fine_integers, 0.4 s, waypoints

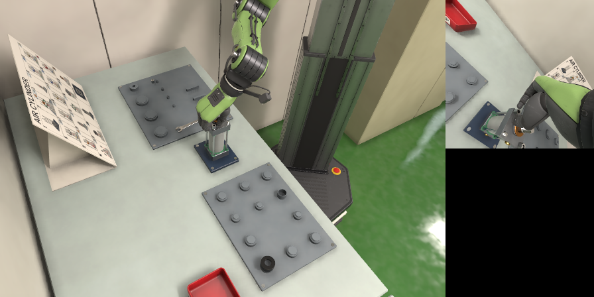R 408 -411 162, -30 -3 -95, 58 -80 -16, 8, tips 15 30 125, 15 64 126, 7 43 75, -10 41 66. Base. Camera 1085 -334 881, -64 -5 -77, -11 99 3
40815,-41082,16175,-28812,-9634,4545,843,1528,3027,12474,1525,6412,12577,651,4329,7467,-991,4056,6606,0,0,0

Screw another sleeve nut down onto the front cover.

40834,-41000,16126,-28431,-11464,4952,498,1528,3227,12474,1525,6112,12577,650,4324,7471,-990,4070,6616,-5,0,2
